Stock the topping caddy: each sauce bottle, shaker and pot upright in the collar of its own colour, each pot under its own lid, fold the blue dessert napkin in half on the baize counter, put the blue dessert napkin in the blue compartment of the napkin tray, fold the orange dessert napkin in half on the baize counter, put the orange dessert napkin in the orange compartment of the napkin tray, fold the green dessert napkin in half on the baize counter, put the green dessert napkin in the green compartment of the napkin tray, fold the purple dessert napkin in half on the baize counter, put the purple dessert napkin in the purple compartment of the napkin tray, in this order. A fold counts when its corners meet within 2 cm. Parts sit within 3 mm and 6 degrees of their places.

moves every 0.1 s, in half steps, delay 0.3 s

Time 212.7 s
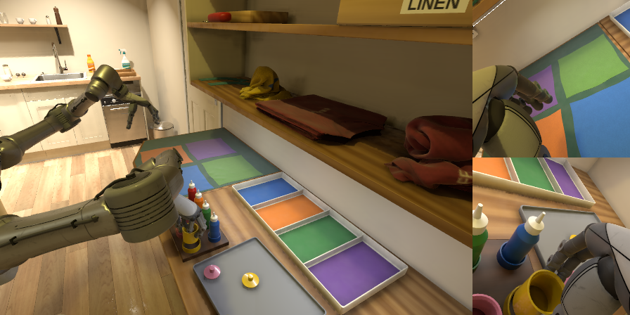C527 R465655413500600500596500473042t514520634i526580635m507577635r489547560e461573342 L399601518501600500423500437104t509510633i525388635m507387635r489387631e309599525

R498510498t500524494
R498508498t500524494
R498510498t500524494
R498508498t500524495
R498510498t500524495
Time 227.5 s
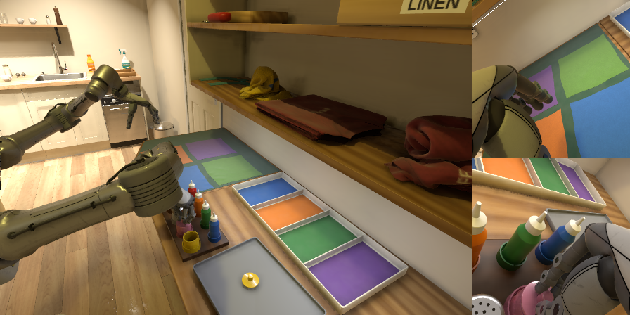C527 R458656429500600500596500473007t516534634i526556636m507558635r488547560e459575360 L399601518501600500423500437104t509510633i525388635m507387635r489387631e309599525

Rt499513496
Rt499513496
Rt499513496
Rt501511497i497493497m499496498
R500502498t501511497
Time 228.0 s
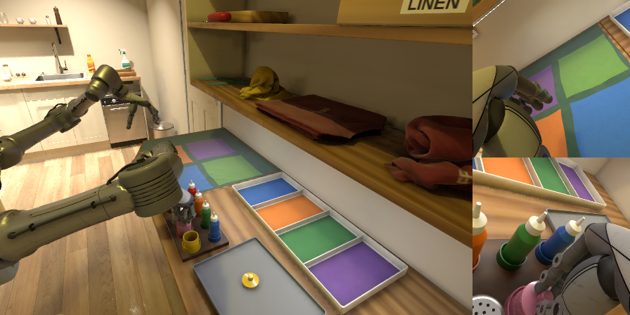C527 R458655429500600499596500473006t516535634i527556636m507558635r488547560e459575360 L399601518501600500423500437104t509510633i525388635m507387635r489387631e309599525

Rt501511497
R498502498t501512497
Rt501513496i497492497m500496498
Rt501515496i497491497m500495498
R500504498t501515496
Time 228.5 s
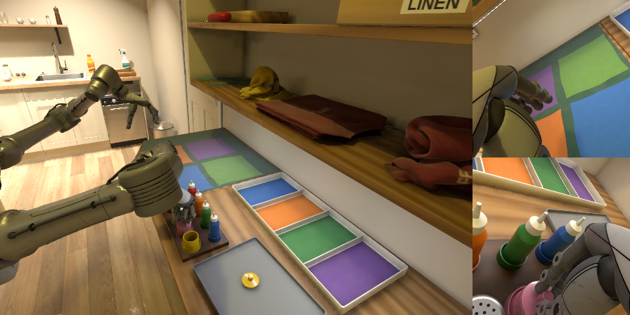C527 R458656429500600500596500473006t516534634i526556636m506558635r488547560e459575360 L399601518501600500423500437104t509510633i525388635m507387635r489387631e309599525

Rt501515495m500495497
Rt501515495
Rt501515495
Rt501515496
Rt501515496
Rt501515496
Rt501515496
Rt501515496
R500498498500500500500t501515496
Rt501515496
Rt501515495
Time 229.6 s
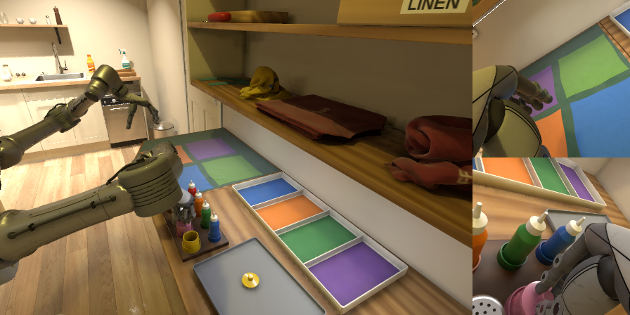C527 R458656430500600500596500473006t516534634i526556636m506557634r488547560e459575361 L399601518501600500423500437104t509510633i525388635m507387635r489387631e309599525

Rt501515495
Rt501514496m500495498
Rt500506499i499496499m500498499
Rt500499500i499500500m500500499
Ri500501500m500501500
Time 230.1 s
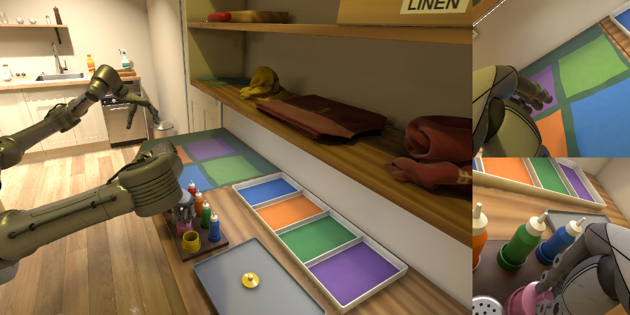C527 R458656430500600500596500473006t516535634i526556636m506558635r488547560e459575360 L399601518501600500423500437104t509510633i525388635m507387635r489387631e309599525

Rt500499500m500501500
Ri501503500m500501500
Rt500499500i500504500m500502500
Rt499496499i501510500m500507500r500499502
Rt499493499i501518498m500511501r500498505
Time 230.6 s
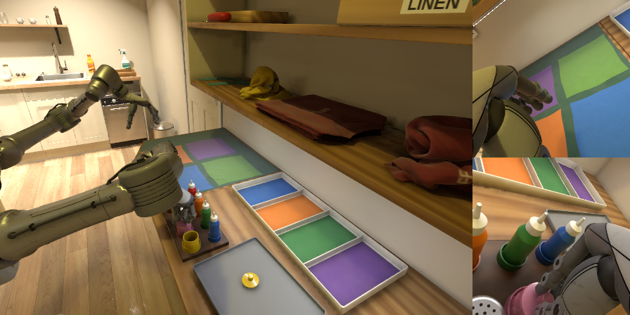C527 R458656430500600500596500473010t515531635i525555636m506559635r488547560e459575360 L399601518501600500423500437104t509510633i525388635m507387635r489387631e309599525

Rt499491499i500520497m500513500r500499506
Rt499493500i500515499m500511501r501499506
Rt500497500i500507501r501499505
Rt500501500i500501501r501498504
Rr500499503
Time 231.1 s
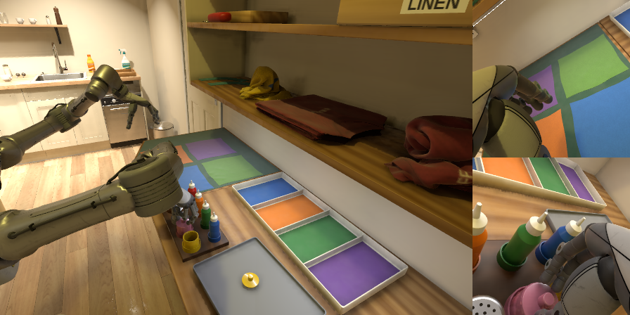C527 R458656430500600500596500473036t514522634i526576634m506574635r489545566e459575360 L399601518501600500423500437104t509510633i525388635m507387635r489387631e309599525

Rt500503500
hold
R498498498
R498492498
R498482498
R500472498
R498466498
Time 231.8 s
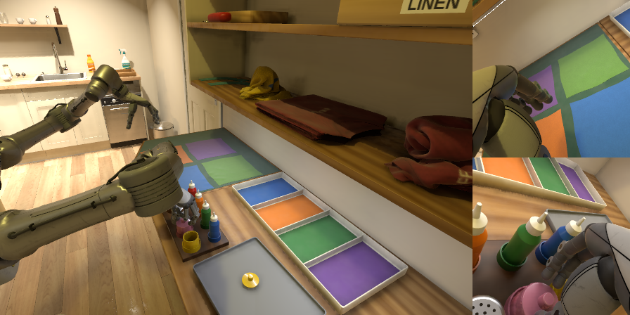C527 R458655430500600499596500473036t514525634i526577635m506576636r489544571e459575360 L399601518501600500423500437104t509510633i525388635m507387635r489387631e309599525

R498464498
R498466498
R500476498
hold
hold
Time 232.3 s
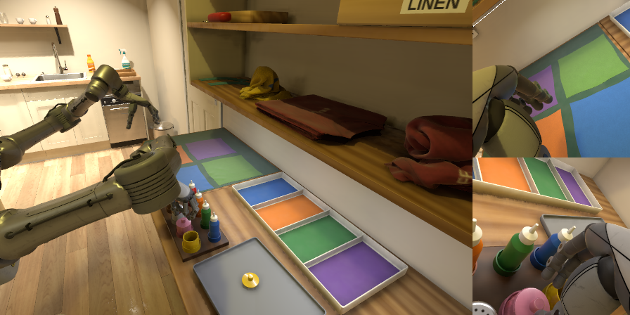C527 R457648430500600500596500473036t514525634i526577635m506576636r489544571e458571359 L399601518501600500423500437104t509510633i525388635m507387635r489387631e309599525

hold
R505498482
R510496465
R517494449
R522494436
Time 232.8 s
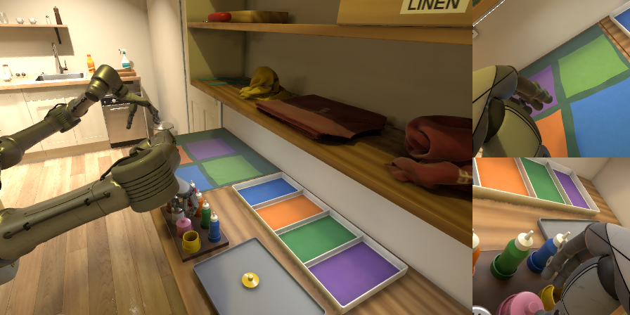C527 R458646429500600499596500473036t514525634i526577635m506576636r489544571e458570357 L399601519501600500423500437104t509510633i525388635m507387635r489387631e309599525

R527494428
R531496424
R539502427
R548508433
R556512438
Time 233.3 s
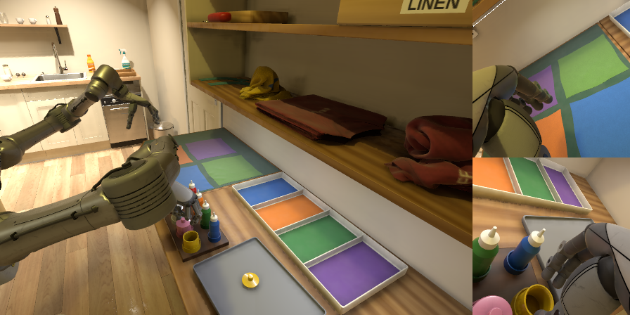C527 R463645415500600500596500473036t514525634i526577635m506576636r489544571e459569339 L399601518501600499423500437104t509510633i525388635m507387635r489387631e309599525

R558512442e494508442
R561514444e493508446
R561514448
R563518454
R566518462
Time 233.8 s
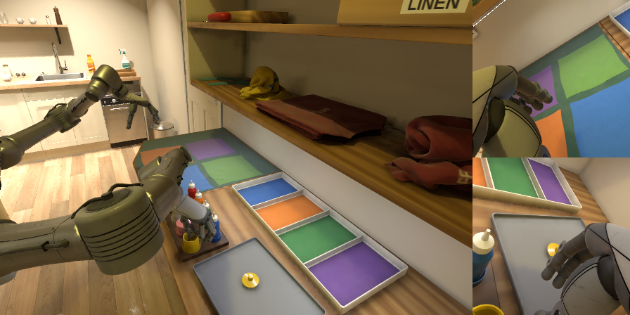C527 R478648398500600500596500473036t514525634i526577635m506576636r489544571e458571321 L400601518501600500423500437104t509510633i525388635m507387635r489387631e309599525

R568522470
R571522475
R573524477
R575524477
R573526477
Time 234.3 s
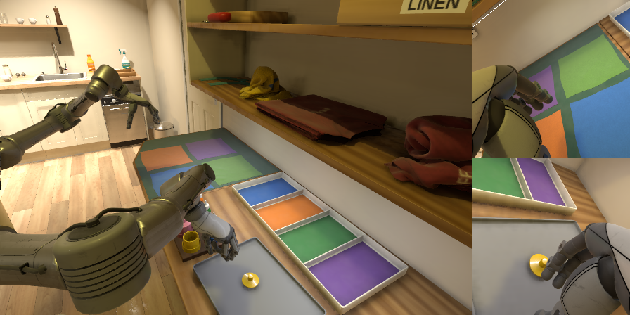C527 R495653388500600499596500473036t514525634i526577635m506576636r489544571e457576313 L400601518501600500423500437104t509510633i525388635m507387635r489387631e309599525

R565530482
R543536489
R522542495e509516519
R506536500
R498526500
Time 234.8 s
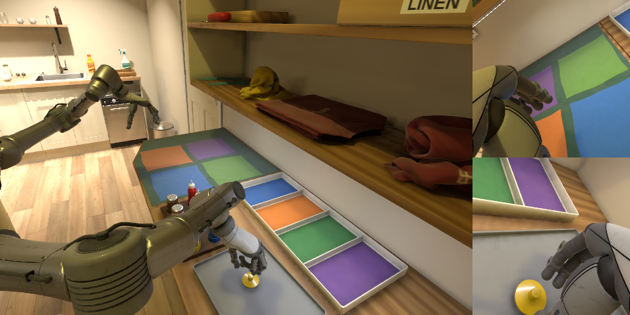C527 R514661383499600499596500473035t514525634i526577635m506576636r489544571e459581313 L400601518501600500423500437104t509510633i525388635m507387635r489387631e309599525

R496512500
hold
hold
hold
hold
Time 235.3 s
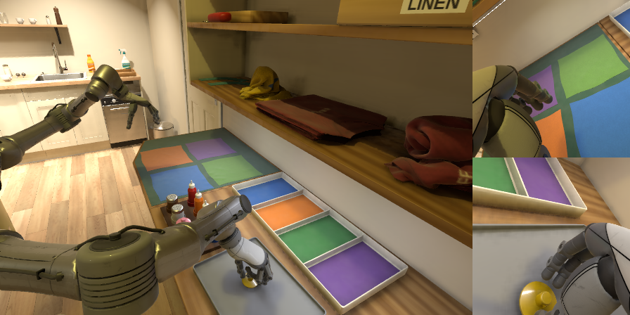C527 R516669382500600500596500473035t514525634i526577635m506576636r489544571e460583315 L400601518501600500423500437104t509510633i525388635m507387635r489387631e309599525

hold
R496498502
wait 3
Rt500503500i500497500m500496499
R498498498t501504500i500496500m500494499
Ri500496500m500495500
Rt501504500i500496500m500496500
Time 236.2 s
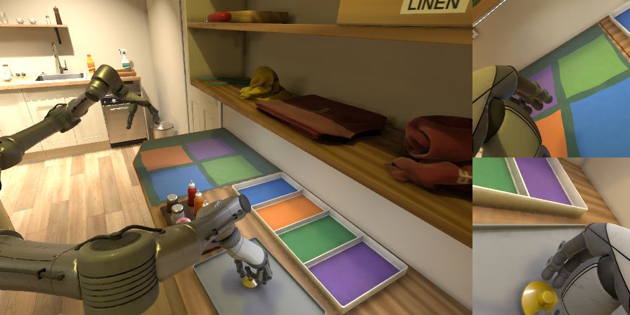C527 R515669383500600500596500473034t514525634i526576635m506576636r489544571e460583315 L400601518501600500423500437104t509510633i525388635m507387635r489387631e309599525

Ri500496500m500496500
Rt500503500i500496500m500495500
Rt501503500i500496500m500496500
Rt501503500i500496500m500496500
Rt501503500i500496500m500495500
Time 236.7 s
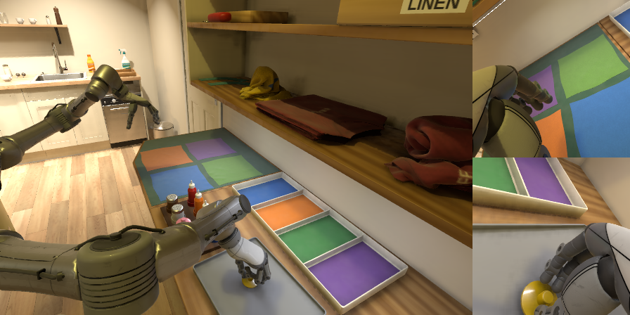C527 R515669383500600500596500473021t515531634i526570635m506568635r489544571e460583315 L400601518501600500423500437104t509510633i525388635m507387635r489387631e309599525

Rt501503500i500496500
Rt501504500i500495500m500495500
Ri500495500m500495500
Rt500499500i500495500m501500500
Ri500495500
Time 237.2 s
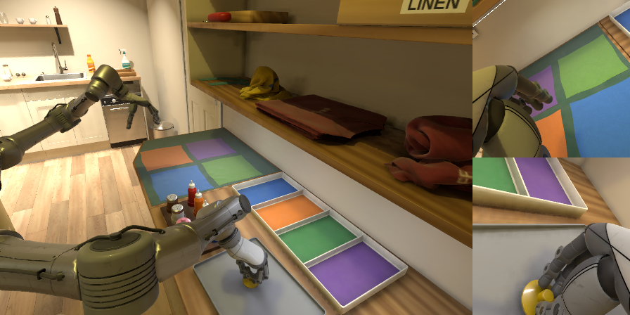C527 R515669383500600500596500473011t516535634i526563635m506561635r489544571e460583315 L400601518501600500423500437104t509510633i525388635m507387635r489387631e309599525

Rt500502500i500499500m500498499
Rt501509498i499499499m499495498r500500499
Rt502514497i499497498m499493498r500500497
Rt501512497i499496498
R498496498t501511497i499495498r500500497
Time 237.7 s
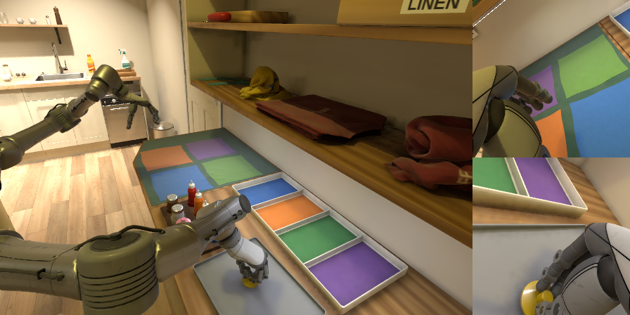C527 R515669383500600500596500473009t516535634i526560636m507560635r489544571e460583315 L400601518501600500423500437104t509510633i525388635m507387635r489387631e309599525

R498480498t501510497m500494497r500500497
R496462498t501511497r500500497
R492444501t501511497m500493497r500500497
R486436505t501511497r500501497
R465444512t501512496r500501497
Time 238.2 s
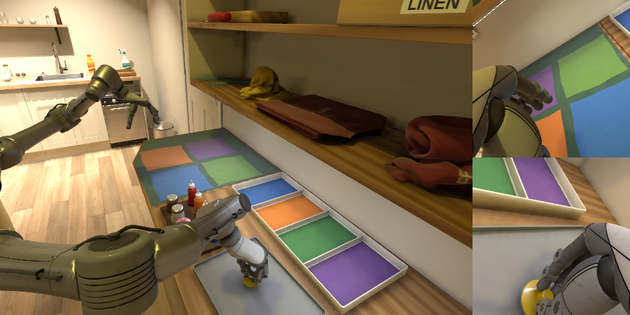C527 R515665383500600500596500473007t516536634i526559635m507560636r489544566e459582314 L400601518500600500423500437104t509510633i525388635m507387635r489387631e309599525

R437460520t501513496i499495498r500501497
R417476525t501513496i498494498m499492496r500501498
R408484528t501514496
R406488530t501514496r500501499
R410488532t501514496
